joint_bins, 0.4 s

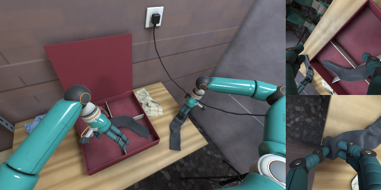R joints 113 93 -86 108 107 -73 -65, 489 -310 764, -4 17 -99, -21 96 17, 15, tips 0 -17 146, 12 15 146, -12 15 147. L joints 121 67 -66 92 122 -101 -85, 486 144 906, -31 -22 -93, 76 54 -38, 120, tips 0 70 145, 12 -68 146, -12 -68 146. Torso joints 298. Base. Camera 252 190 1447, 53 -39 -75, -51 -85 8

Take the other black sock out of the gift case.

134 131 134 133 131 121 146 54 128 125 128 128 132 128 128 132 128 128 128 128 128 128 128 128 243 128 128 128 128 128 128 128 128 128 128 128 128 128
